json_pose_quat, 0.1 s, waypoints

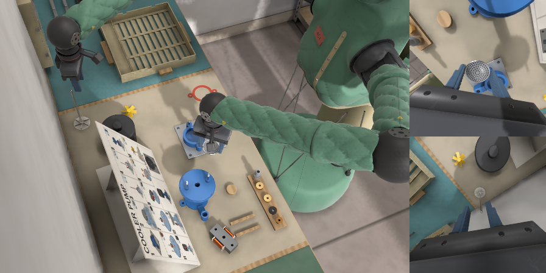R 1007 -51 223, 0 0 -100, 34 94 0, 36. L 665 219 88, 0 1 -100, 78 -63 -1, 55. Base. Camera 987 878 1306, -22 -49 -85, -94 34 5
{"right": {"position": [1.007, -0.051, 0.223], "rotation": [0.001, -0.173, -0.985, -0.001], "gripper": 0.036}, "left": {"position": [0.665, 0.219, 0.088], "rotation": [0.004, -0.902, -0.432, 0.000], "gripper": 0.055}, "base": [0.000, 0.000, 0.000]}

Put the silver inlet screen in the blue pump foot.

{"right": {"position": [1.006, -0.050, 0.225], "rotation": [0.000, -0.168, -0.986, -0.002]}, "left": {"position": [0.678, 0.167, 0.097], "rotation": [0.000, -0.902, -0.432, 0.000], "gripper": 0.045}}
